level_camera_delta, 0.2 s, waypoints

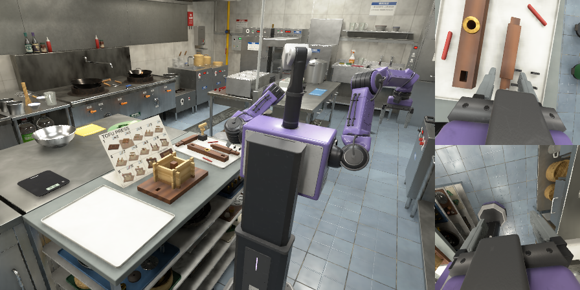R 853 427 1227, 0 100 0, 86 0 -52, 94. L 101 729 1621, -40 86 30, 60 0 80, 50. Base. Camera 805, 1 42 91, 100 -2 0

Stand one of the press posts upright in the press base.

R500500500 L500501501500500500500 B500500500
